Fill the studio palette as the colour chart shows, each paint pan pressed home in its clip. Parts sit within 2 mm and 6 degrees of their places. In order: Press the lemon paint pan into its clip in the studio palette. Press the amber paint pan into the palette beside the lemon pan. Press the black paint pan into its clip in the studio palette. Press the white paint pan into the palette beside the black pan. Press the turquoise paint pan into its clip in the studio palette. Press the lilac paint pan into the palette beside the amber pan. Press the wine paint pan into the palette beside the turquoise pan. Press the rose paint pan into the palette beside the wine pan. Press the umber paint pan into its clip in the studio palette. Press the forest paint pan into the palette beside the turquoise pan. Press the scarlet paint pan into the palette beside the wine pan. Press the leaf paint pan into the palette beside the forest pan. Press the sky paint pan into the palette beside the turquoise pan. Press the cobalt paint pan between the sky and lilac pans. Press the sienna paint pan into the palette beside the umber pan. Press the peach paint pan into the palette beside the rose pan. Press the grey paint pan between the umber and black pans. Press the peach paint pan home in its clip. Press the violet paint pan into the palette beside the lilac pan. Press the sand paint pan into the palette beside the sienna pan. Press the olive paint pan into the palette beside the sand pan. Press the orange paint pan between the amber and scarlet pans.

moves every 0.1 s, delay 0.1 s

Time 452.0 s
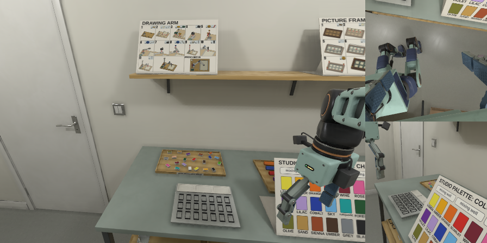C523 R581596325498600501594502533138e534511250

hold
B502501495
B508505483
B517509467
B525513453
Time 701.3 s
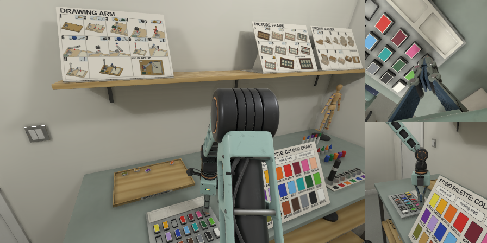C523 R527657379499600499518501598000e525524314

hold
R500499500
hold
hold
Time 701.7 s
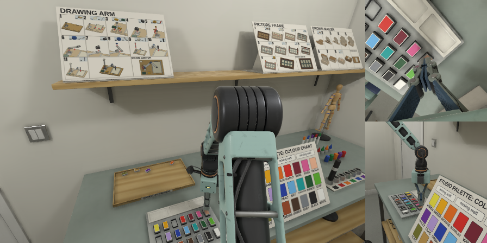C523 R527655379499600499518501598000e525523312

R500494500
R498487502
R489481510501502502500
R478479519501504503539
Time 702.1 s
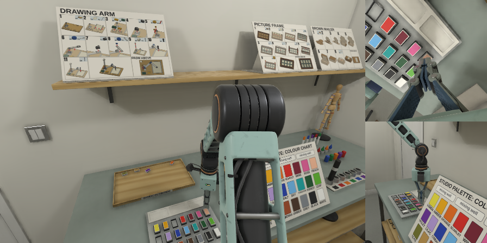C523 R526651380499600499518501598000e525522311

R469482527502505504500
R464488532502506505500
R461493534502507505500
R461496535503507505500
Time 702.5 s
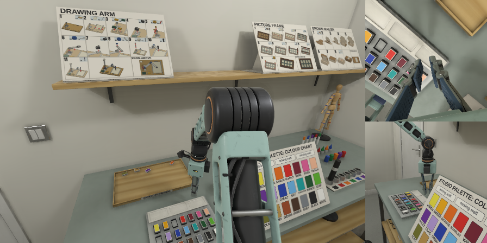C523 R512644392493600502526500596025e523523313

R461498534503507506500
R462499534503507506500
R462500535503507506500
R462500535503507506500
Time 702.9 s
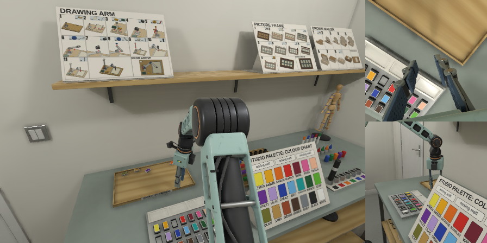C523 R495643407485599507537499593039e518530322

R462500534503506506500
R462500535504506505500
R461502535504507505500
R461504534503507506500
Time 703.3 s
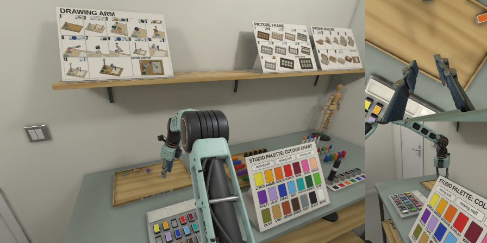C523 R478643423479597512546499589039e512539331

R461505535503507506500
R461506536504507506500
R462508535504507505500
R464510534504507505500
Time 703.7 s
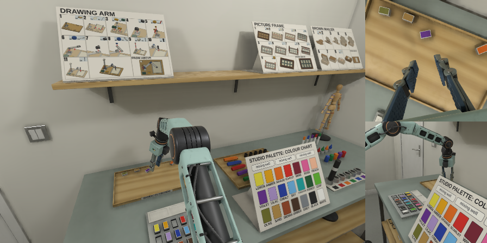C523 R461645438472595518555500584039e505553340

R469517530503505505500
R476522524502504503500
R486521515502502502500
R494517506
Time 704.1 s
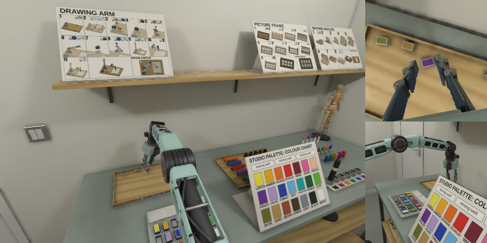C523 R448653449469593522561501580039e498575347

R500511503
R501509502
R501507501
R500505500
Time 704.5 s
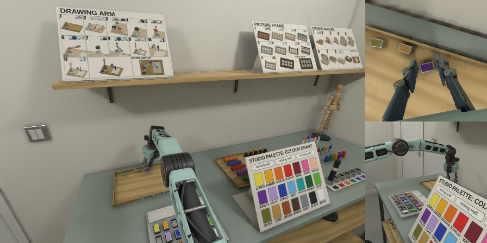C523 R448658450469592523561501580039e497580348

R500503500
hold
hold
hold
R500500500500500500496
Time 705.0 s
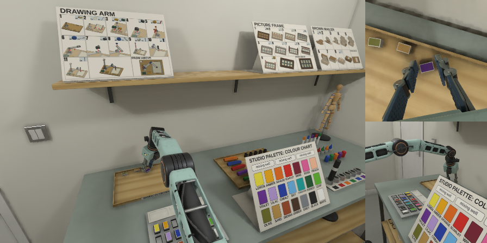C523 R448659450469592523561501580039e497580349

R500501500
R500501500500500500485
hold
hold
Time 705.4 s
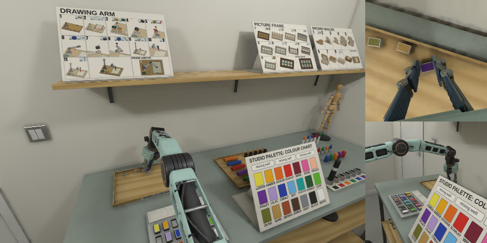C523 R448659450469592523561501580030e497580349

hold
hold
R500500500500500500490
hold
hold
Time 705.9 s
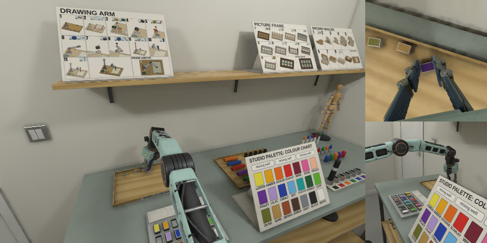C523 R448659450469592523561501580029e497580349

R501494499
R501487496
R504479487500497500500
R507477475500492500500
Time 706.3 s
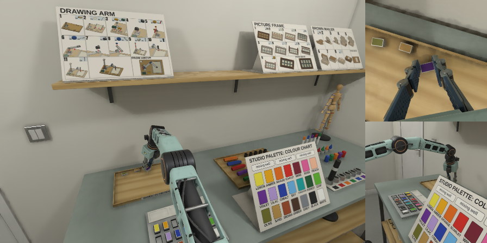C523 R448655449468592523560501580029e497577348

R511479463500488500500
R513486454499486499500
R514491450498486499500e517455476
R513492450498486500500
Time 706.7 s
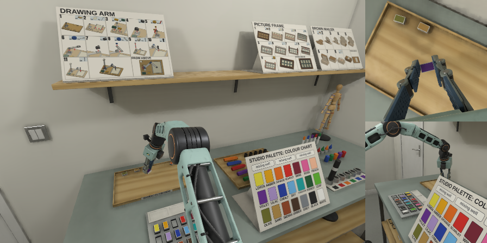C523 R453647432465592518545499589029e504554340

R514493449499485500500
R515495449499485499500
R515497449498485499500
R515499450498485500500
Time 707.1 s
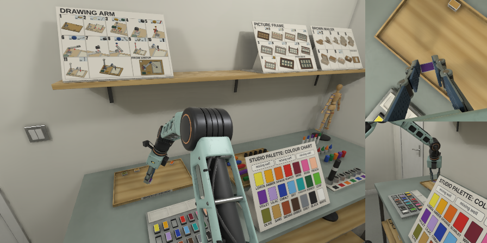C523 R458644409462592511525499597029e513537329

R516500451498485500500
R516499452498485500500
R514499451499485500500
R513501450499485499500
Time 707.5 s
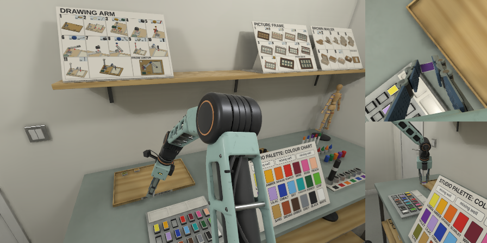C523 R465644388461592502503500600029e521528319

R513502450499485499500
R513502451498485500500
R514504450498485500500
R513508452499486500500
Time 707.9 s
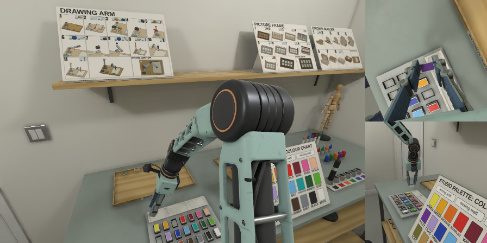C523 R470644365462592493481499598029e526521309

R511515459499489500500
R509520469499493500500
R506519482499496500500
R503514494
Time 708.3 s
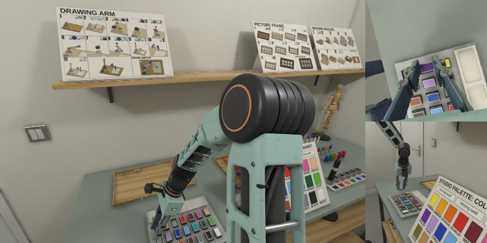C523 R475651349463592487467500594029e528518304

R502509500
R501506501
R501503501
hold
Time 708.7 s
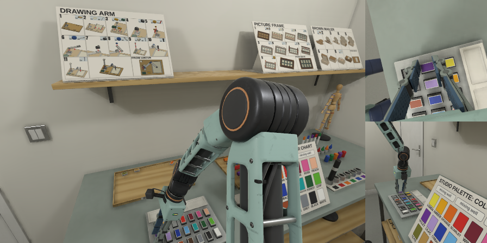C523 R476655348463592486466500594029e529520307

hold
hold
R502501500
R504503500
R503503500
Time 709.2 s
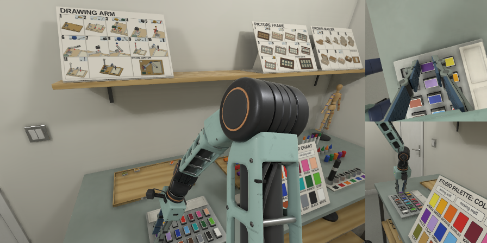C523 R476656348464592487466500594029e530520307

R501503500
hold
R500502499
R500502500
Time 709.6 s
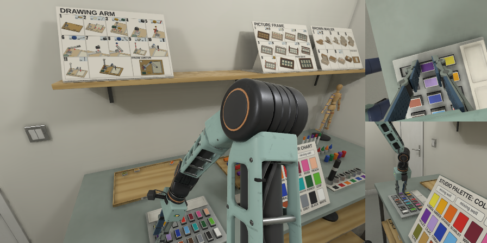C523 R477657348463592487466500594029e530521308

R500502501
R500503501
R500504501
R501504501
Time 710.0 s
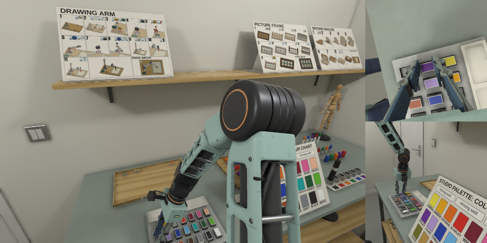C523 R477658348463592486466501594029e530521309

R501504502
R501505502
R501506502
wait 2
R501504502
R501503502
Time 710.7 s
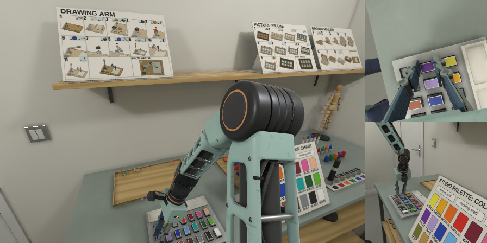C523 R476658349463592486466501594029e530522310

R501501502
hold
R501500502
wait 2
R501500502500500499515
R501500502500500499505
